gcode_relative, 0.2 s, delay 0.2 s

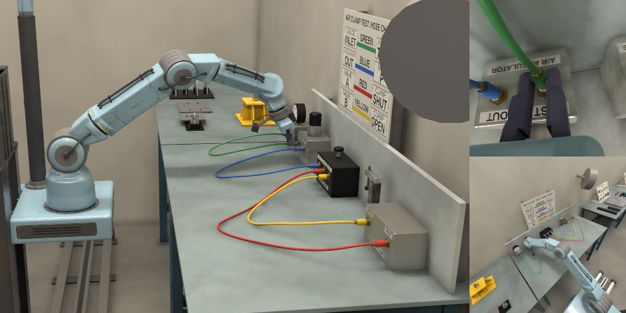R 766 100 922, 39 -1 -92, 0 100 -1, 13. Base. Camera 248 -1956 1519, 15 94 -30, 99 -16 2

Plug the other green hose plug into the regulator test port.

G91 G1 X5.8 Y0.7 Z0.0 A0.0 B0.0 C0.0 S0.0
